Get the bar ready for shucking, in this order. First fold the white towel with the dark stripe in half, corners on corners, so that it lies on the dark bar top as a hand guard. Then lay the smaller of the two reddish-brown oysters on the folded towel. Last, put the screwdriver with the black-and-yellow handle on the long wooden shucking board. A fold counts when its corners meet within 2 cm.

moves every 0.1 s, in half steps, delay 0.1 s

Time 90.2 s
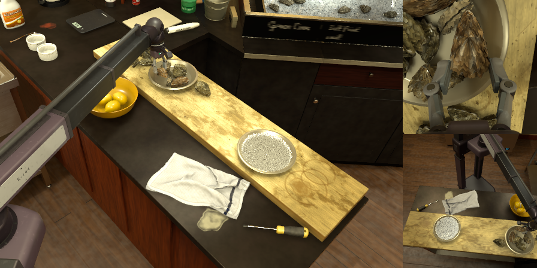C546 R472757595511598485421499438039e455708577

R492492408487482487500
R496492407487482487500
R504492403489484488500
R511490401490484490500
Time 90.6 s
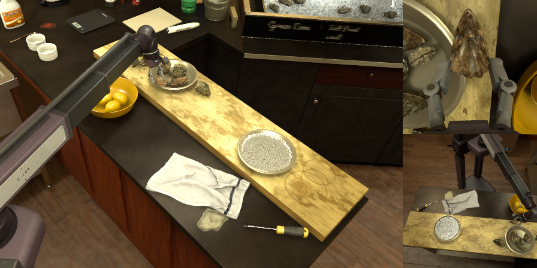C546 R470755575523595478430500428039e448708561

R518490399493484489500
R523492398493484489500
R526492398492484491500
R528492399493484492500
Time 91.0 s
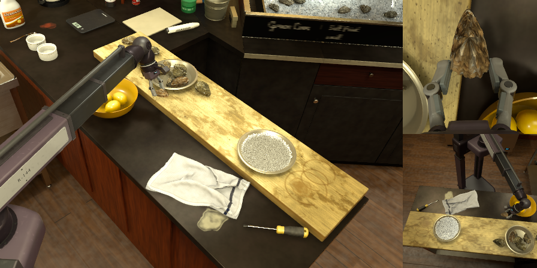C546 R473753552533591476440501420039e446708539

R529492397495484491500
R527490396495484491500
R527492396496486492500
R529494397498488493500
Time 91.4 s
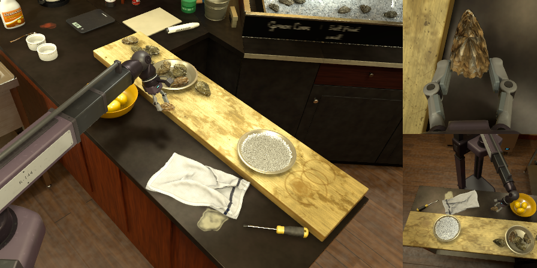C546 R480752529542588477450501413039e447708517

R526496400498488496500
R525498402498488499500
R526500400500490500500
R529502400500492500500
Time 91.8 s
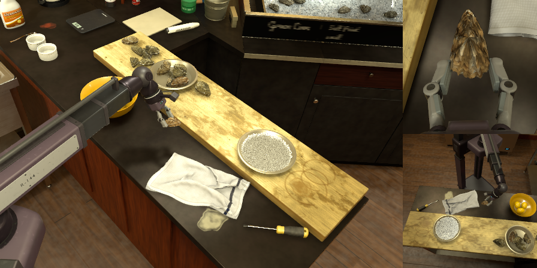C546 R486751507546586480459501409039e449708494

R535504400500494503500
R538504402502496507500
R540506403504496508500
R540508403502496510500
